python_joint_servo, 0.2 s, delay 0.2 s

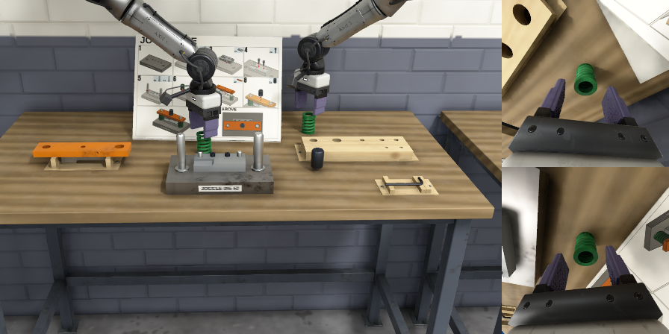R joints -49 -2 -48 80 -46 -54 142, -156 35 72, -1 -1 -100, -96 -26 1, 62. L joints -8 52 -120 90 -40 -52 -111, -206 365 81, 0 0 -100, -93 -36 0, 62. Torso joints 711. Base. Camera 1181 -300 636, -85 30 -44, 32 95 2
right.servo_j([-0.856, -0.026, -0.843, 1.388, -0.799, -0.934, 2.480])
right.gripper.move(0.062)
left.servo_j([-0.143, 0.909, -2.089, 1.563, -0.705, -0.907, -1.935])
left.gripper.move(0.062)
torso.move(0.711)
base.move(0.000, 0.000, 0.000)

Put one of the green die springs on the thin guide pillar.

right.servo_j([-0.812, -0.051, -0.827, 1.285, -0.808, -0.882, 2.515])
